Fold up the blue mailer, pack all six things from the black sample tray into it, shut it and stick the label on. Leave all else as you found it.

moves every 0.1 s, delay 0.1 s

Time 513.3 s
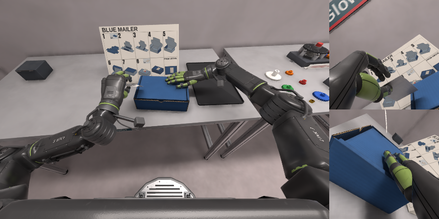C552 R524615375463593503407463505030t556604574i527643597m504653602r482645597l460622585e587571306 L462578344505556583497583444014t515468624i524440625m506440625r490460566l479461559e387594273 E500552

hold
hold
R500501499i500500501 L503499500t500499500
R500498499 L508498502
R500493499 L513497505e513503515
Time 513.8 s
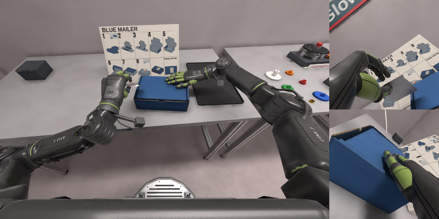C552 R524614375463593503407463505030t556604574i527643597m504653602r482645598l460622585e588571306 L463578344505556583497583444014t515468624i524440625m506440625r490460566l479461559e388594274 E500552

R500489499i500501498 L518496507500501500500
R503486499499500497500m498497503r500501499 L521496508t499500499
R507485498499500496500m500500499 L523497509t499500499
R510487496498500496500m501504496r500502498 L524498509t499501500
R513490494498500497500m502505495r500501499 L523499510500501500500
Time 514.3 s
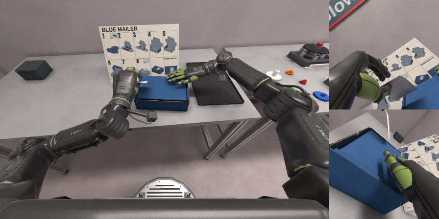C552 R525609374468595501406468505026t556604574i527641600m502648607r482644599l460622585e589567306 L472576349506556583496583444013t515467624i524440625m506440625r490460566l479461559e398598282 E500552

R514492494499500497500 L522499510
R515493494 L522498510e521501515
R514493494499500498500 L522499509
R515493494499500497500 L523499509
R515494494499500497500 L523500509
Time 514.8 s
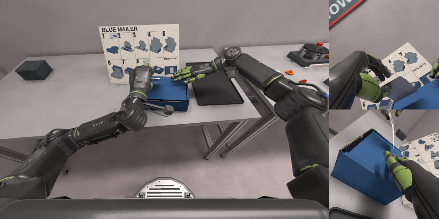C552 R533605372472596499404472506028t556604574i527641600m504653602r482645597l460622585e594564304 L485576355506556583496583444014t515468624i524440625m506440625r490460566l479461559e410600290 E500552

R516496493499500497500 L522501509500501500500
R514496494499500497500 L521501509e518498510
R512496494498500496500 L519501510t501500500
R509497495 L514501508
R506498496499500498500 L510500505
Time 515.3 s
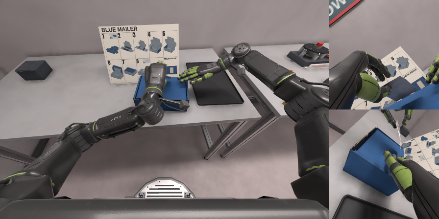C552 R541604369478598497403479507028t556604574i527641600m504653602r482645597l460622585e598562301 L497577360507556582495583444014t515468624i524440625m506440625r490460566l479461559e422600296 E500552

R502498496e501495501 L506500502
R500498498500499499500 L501502501t500499500
L499505499
L498507499
L499507499
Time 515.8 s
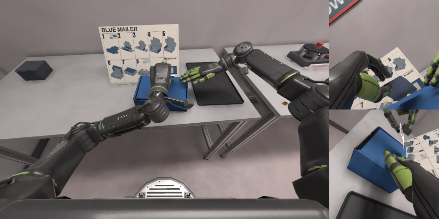C552 R543603368480598496402481506028t556604574i527641600m504653602r482645597l460622585e599561301 L500580362507556582495583444013t515468624i524440625m506440625r490460566l479461559e424601295 E500552

L499508498
L499507496499500500500
L499505494498500500500
L499504494498500500500
L499505494498500500500
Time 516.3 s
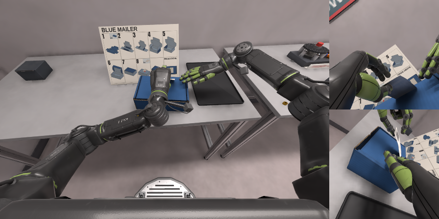C552 R543603368480598496402481506028t556604574i527641600m504653602r482645597l460622585e599560301 L500583361507558582495582443013t515468624i524440625m506440625r490460566l479461559e424603294 E500552

L498506494498500500500t499501500
L498506495497500500500
L499506496497500500500e498499501
L499506496497500500500
L499507497497500500500
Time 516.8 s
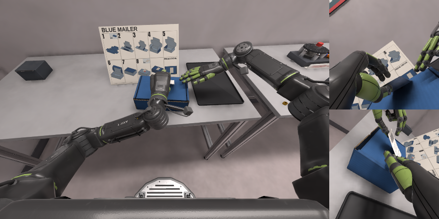C552 R543603368480598496402481506028t556604574i527641600m504653602r482645597l460622585e599560301 L500587358507562578495579439014t515469624i524440625m506440625r490460566l479461559e424604293 E500552

L499508497497500500500
L499508498497500500500t500500501
L499507499497500501500
L499507499497500501500
L499506499497500500500t500499500
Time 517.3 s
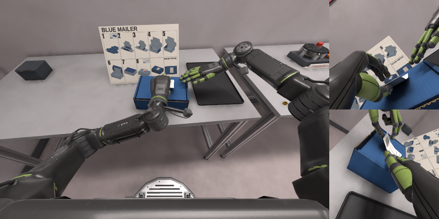C552 R543603368480598496402481506028t556604574i527641600m504653602r482645597l460622585e599560301 L500592358506566575494575434014t515469625i524440625m506440625r490460566l479461559e424605292 E500552

L499505499497500500500
L499503499497500500500
hold
Lt501500499
L499499499
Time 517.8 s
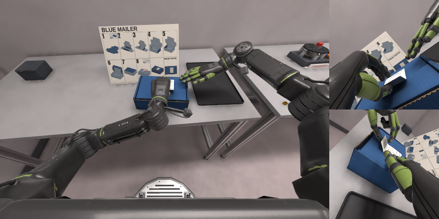C552 R543603368480598496402481506028t556604574i527641600m504653602r482645597l460622585e599560301 L500595358506570572494572431013t515468625i524440625m506440625r490460566l479461559e424605292 E500552

hold
hold
hold
hold
hold
L498499499
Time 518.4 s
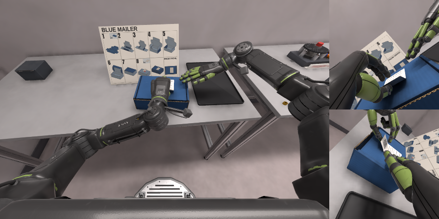C552 R543603368480598496402481506029t556604574i527641600m504653602r482645597l460622585e599560301 L500595358506570572494572431014t515468624i524440625m506440625r490460566l479461559e424605292 E500552

hold
hold
R496499499
R493500499
R490500499
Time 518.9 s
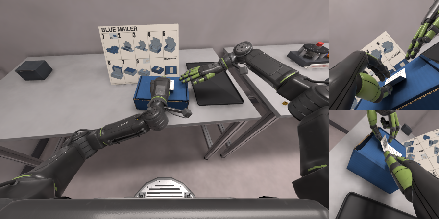C552 R542603368480598496402481506029t556604574i527642600m504653602r482645597l460622585e599561301 L499595358506570572494572431014t516468624i524440625m506440625r490460566l479461559e424605291 E500552

R487500499
R485501500
R484501500 Lt499500500
R484501500
R484502500
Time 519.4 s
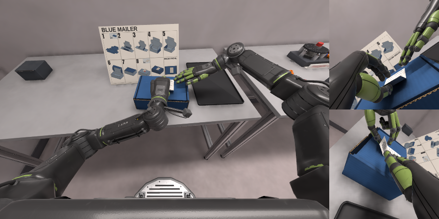C552 R535604368480598496402481506029t556604574i527642599m504653602r482645597l460622585e596561303 L500595358506570572494572431014t516468624i524440625m506440625r490460566l479461559e424605291 E500552

R484503500
R484503500
R485503499
R486503499
R489501500
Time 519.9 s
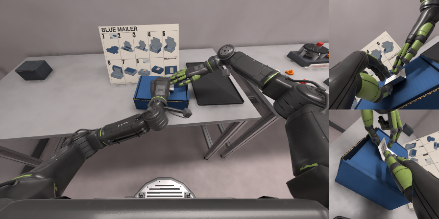C552 R527607369480598496402481506029t556604574i527642599m504653602r482645597l460622585e592563305 L500595358506570572494572431013t515468624i524440625m506440625r490460566l479461559e424605291 E500552

R492500500e496497502
hold
R498498499 Lt498499500
hold
hold
